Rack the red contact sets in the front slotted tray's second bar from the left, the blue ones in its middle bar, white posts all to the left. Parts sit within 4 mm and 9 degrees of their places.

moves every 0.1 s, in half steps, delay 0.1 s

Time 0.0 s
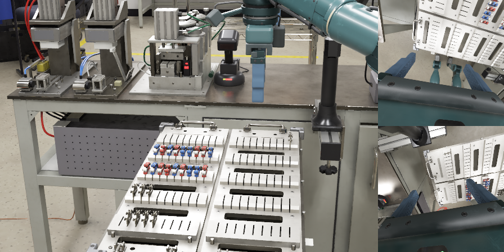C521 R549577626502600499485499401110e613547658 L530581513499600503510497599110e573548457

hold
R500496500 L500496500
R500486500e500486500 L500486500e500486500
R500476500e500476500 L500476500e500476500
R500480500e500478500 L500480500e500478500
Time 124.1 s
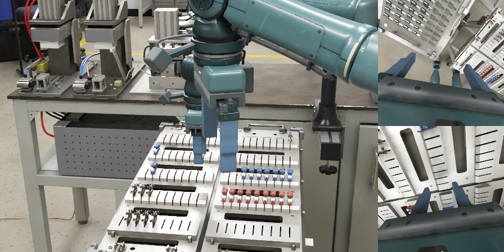C521 R497640567499600501517499599050e550555609 L508578435498600503480497598110e566545396

R410514512
R428518510
R448530509
R466540507
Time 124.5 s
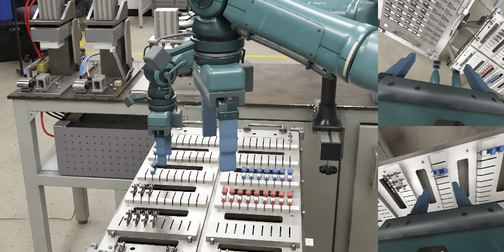C521 R477643569499600501517500599050e540560596 L508577435498600503480497598110e566544396

R480534506
R490520504
R496510502
hold
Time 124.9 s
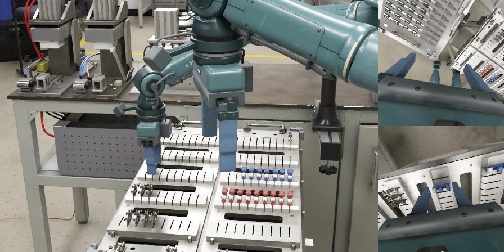C521 R472649571499600501517499599050e537565590 L508577435498600503480497598110e566544396

hold
hold
R500500502500500502460
R500500502500500500460
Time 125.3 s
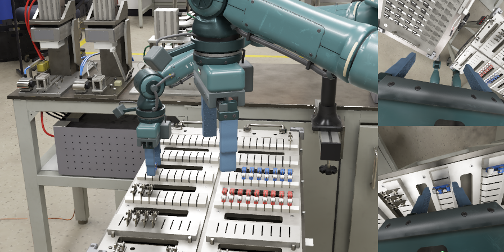C521 R471649571499600501517499599050e537565590 L508577435498600503480497598110e566544396

R500500500500500500460
R500500498500500500490
R500500500500500500490
R500500500500500500490
R500490500
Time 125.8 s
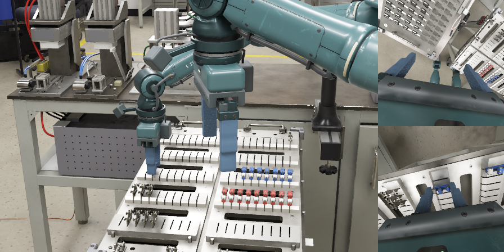C521 R471649571498600501517499599039e537565590 L508577435498600503480497598110e566544396

R500474500
R502456500
R504442500
R518446496
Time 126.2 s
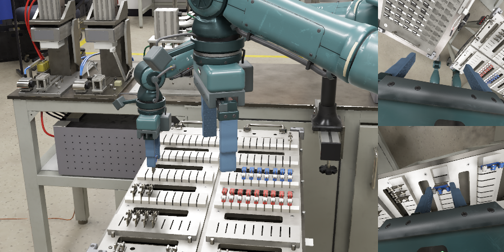C521 R472643571498600501517500599039e538563592 L508577435498600503480497598110e566544396

R544462489
R578480480
R609492471e545470561
R625500465
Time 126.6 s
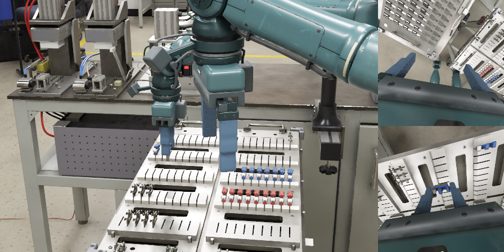C521 R484636567497600501517499599039e543556601 L508577435498600503480497598110e566544396

R629506463
R617514469
R597520478
R572528490
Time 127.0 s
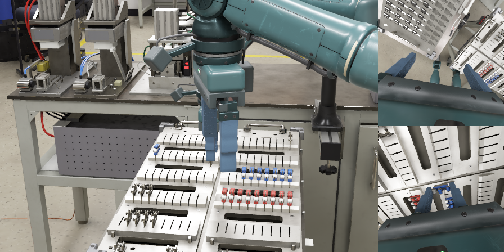C521 R509637560497600501517499599039e553553612 L508578435498600503480497598110e566544396

R550536499
R530534505
R518524504
R508510502
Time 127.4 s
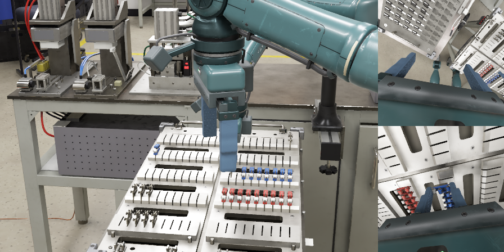C521 R519644560498600501517499599039e557556615 L508577435498600503480497598110e566544396

hold
R500500500
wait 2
R504504500
R508508502
R508508506
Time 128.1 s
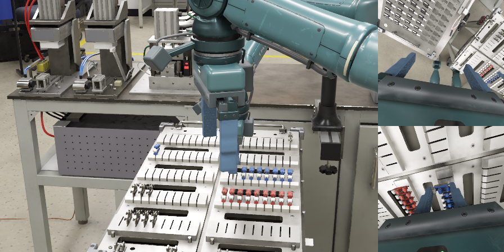C521 R520645560498600501517499599039e557556616 L508577435498600503480497598110e566544396

R508506508
R508504508
R508504508
R504504506
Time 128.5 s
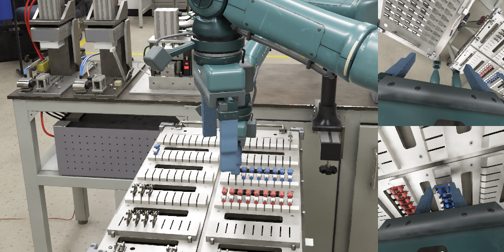C521 R521646562498600501517500599039e559557617 L508577435498600503480497598110e566544396

hold
hold
R500510502
R498518504e490502496
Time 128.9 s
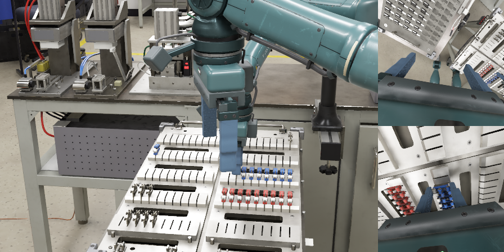C521 R522646563498600501517500599039e559557617 L508577435498600503480497598110e566544396

R498516502e490500496
R496508500500500500514e494500498
R498504500500500500511e496500498
hold
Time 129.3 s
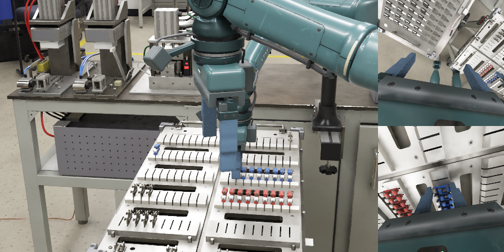C521 R522649563498600501517499599040e558557616 L508577435498600503480497598110e566544396

hold
R500496500
R500474500
R494454502
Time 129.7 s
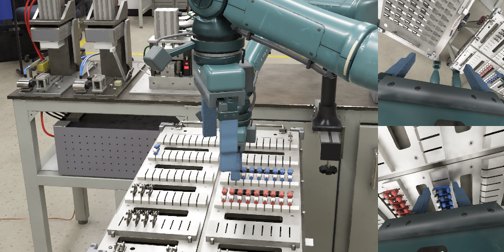C521 R521649563499600501517499599050e558557616 L508577435498600503480497598110e566544396

R476458519
R453474543
R428488566
R412494580
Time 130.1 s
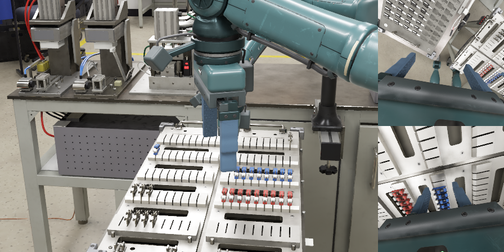C521 R516642567498600501517499599050e561555618 L508577435498600503480497598110e566544396

R402496588
R400498588e471498475
R398502586
R398506578
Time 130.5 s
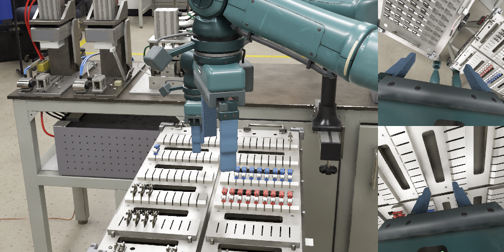C521 R496641585499600500517500599050e557555616 L508577435498600503480497598110e566544396

R409510560
R423514540
R445528521
R466540507
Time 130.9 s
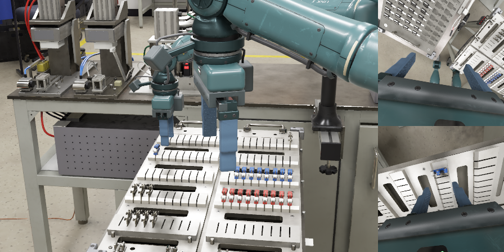C521 R477642599499600500517500599050e546560604 L508577435498600503480497598110e566544396

R480534500
R488522500
hold
hold
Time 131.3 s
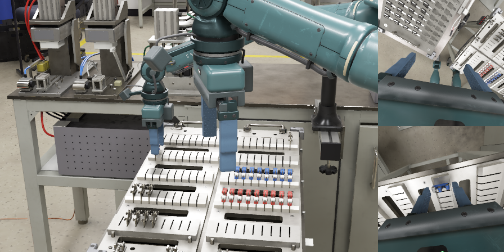C521 R472649600499600501517500599050e541567596 L508577435498600503480497598110e566544396

R498500500
hold
R500500498
hold
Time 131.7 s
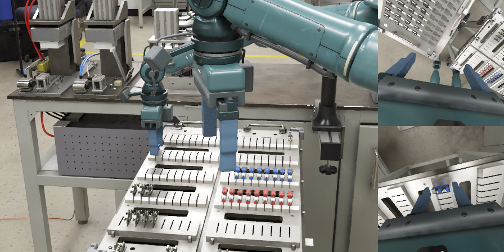C521 R471649600498600501517499599050e541567596 L508577435498600503480497598110e566544396

hold
R500500502500500500460
R500500500500500500460
R500500500500500500460
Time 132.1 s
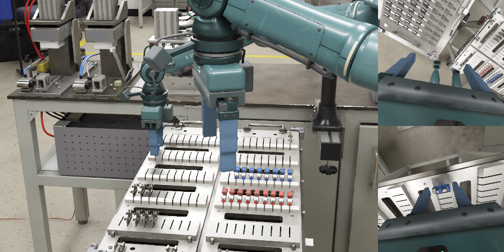C521 R471649600498600501517499599049e541567596 L508577435498600503480497598110e566544396

R500500500500500500460
R500498500
R500484500
R498464500
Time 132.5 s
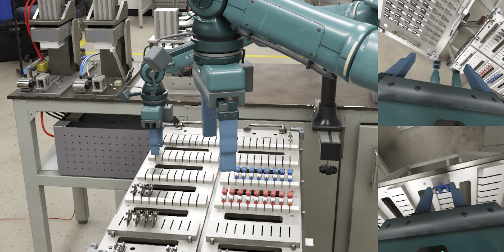C521 R472649599499600501517499599039e541567596 L508577435498600503480497598110e566544396

R500446498
R504440492
R523454475
R541474451
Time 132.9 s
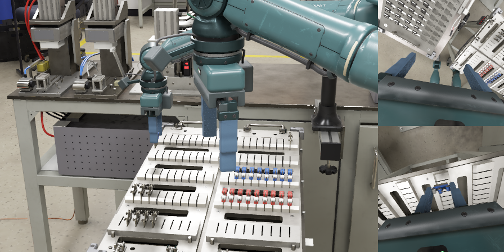C521 R472639599498600501517499599039e542561600 L508577435498600503480497598110e566544396

R560488429
R574492412
R584496404e525474527
R586502402
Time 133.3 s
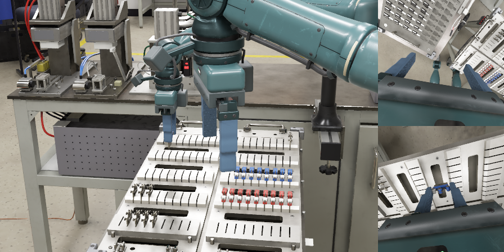C521 R483635585498600501517499599039e549555608 L508577435498600503480497598110e566544396

R588508408
R588512418
R580512436
R569516458
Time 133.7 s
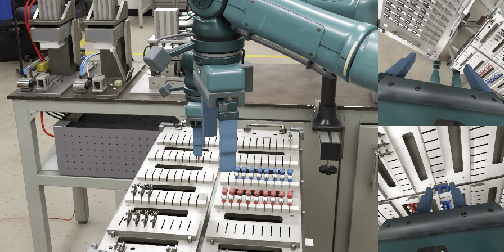C521 R502636566498600501517499599039e553552612 L508577435498600503480497598110e566544396

R552528481
R536538499
R522532505
R514518504
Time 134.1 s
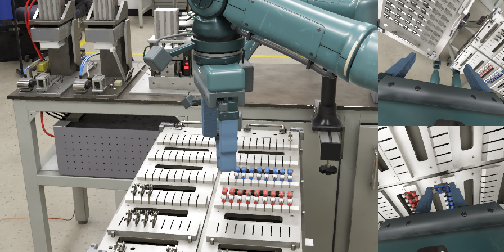C521 R514642560498600501517499599039e554554613 L508577435498600503480497598110e566544396

R506506502
hold
hold
R502506502
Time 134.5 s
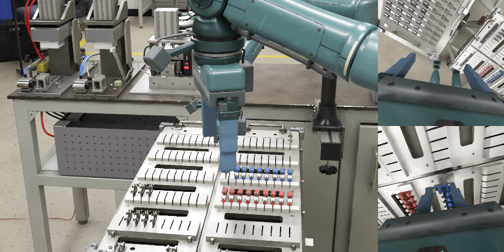C521 R515644561498600501517499599039e555555614 L508577435498600503480497598110e566544396

R506510504
R508510508
R508506510e510512510
R508504510
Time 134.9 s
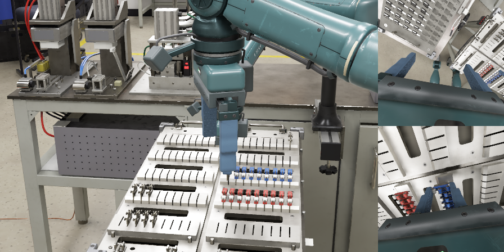C521 R517646562498600501517500599039e556555614 L508577435498600503480497598110e566544396

R508506510
hold
hold
hold
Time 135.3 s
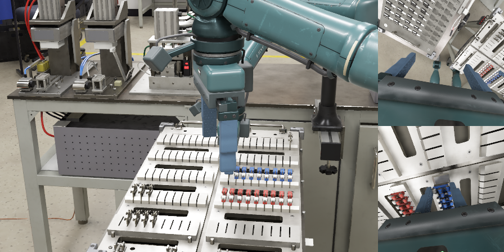C521 R518646563498600501517500599039e557557616 L508578435498600503480497598110e566544396

hold
R500508500
R498516500
R496516500
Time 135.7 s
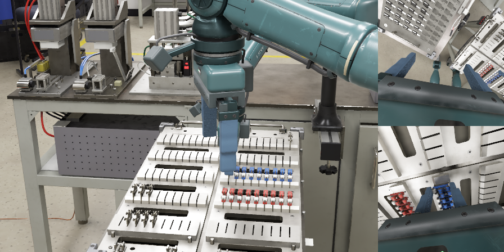C521 R518648563498600501517499599039e557557616 L508577435498600503480497598110e566544396

R496508500500500500514
R498502500500500502511
hold
hold
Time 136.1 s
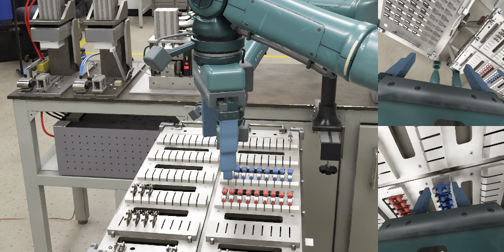C521 R517649563498600501517499599050e556558615 L508577435498600503480497598110e566544396

R500496500
R500474498
R500450498500500500540
R504432494500500500540
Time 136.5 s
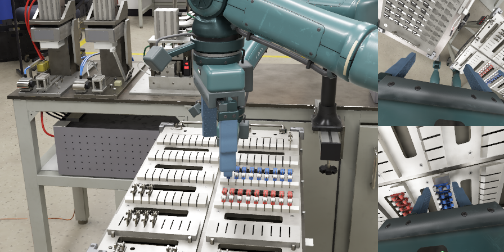C521 R517646563498600501517500599050e557557616 L508577435498600503480497598110e566544396

R510422486500500498540
R517406464500500498540
R523396447500500500540e492462490
R525408443
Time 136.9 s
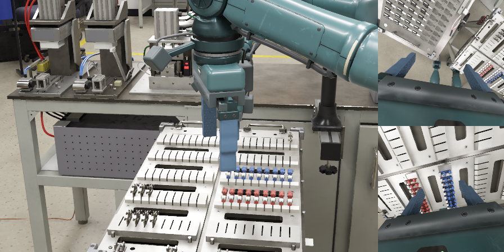C521 R520627558498600501517500599083e560553618 L508577435498600503480497598110e566544396

R521432452
R513464472
R504488490
hold
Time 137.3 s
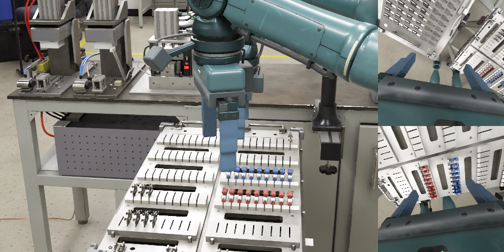C521 R523615550498600501517499599109e557547615 L508577435498600503480497598110e566544396

hold
hold
hold
R500502498
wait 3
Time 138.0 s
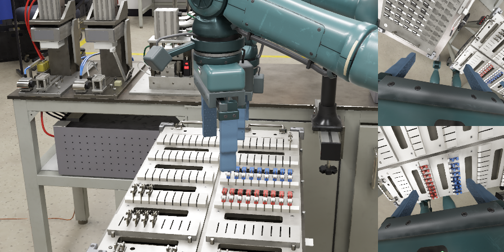C521 R523615550498600501517500599109e557547615 L508577435498600503480497598110e566544396

hold
hold
hold
hold
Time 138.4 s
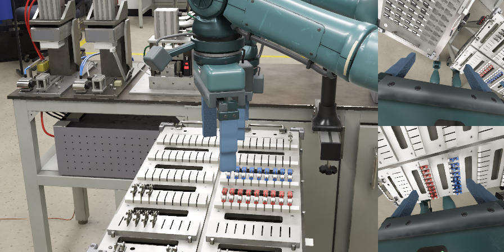C521 R523615550498600501517500599109e557547615 L508577435498600503480497598110e566544396

hold
hold
hold
hold
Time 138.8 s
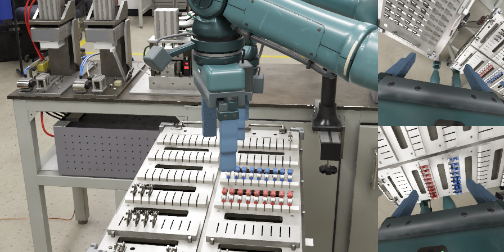C521 R523615550498600501517500599109e557547615 L508577435498600503480497598110e566544396

done
